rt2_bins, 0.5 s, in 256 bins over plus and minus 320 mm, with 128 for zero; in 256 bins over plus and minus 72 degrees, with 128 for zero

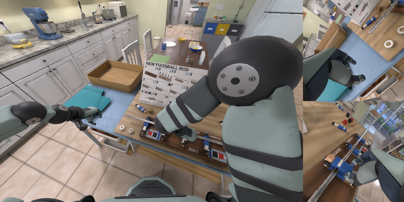R 355 -186 912, 23 -8 -97, -33 -94 0, 9, tips 13 25 104, 14 55 105, 5 38 53, -8 36 47. L 438 287 936, -1 0 -100, -94 35 1, 21, tips 12 -16 104, 12 -63 105, 5 -37 63, -9 -34 55. Base. Camera 133 0 1413, 68 -2 -73, -2 -100 0

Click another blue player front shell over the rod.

0 128 129 126 128 127 122 255 128 128 128 128 128 128 128 128 128 128 128 128 128 128 128 128 128 128 187 128 128 128 128 128 128 128 128 128 128 128 128 128 128 128
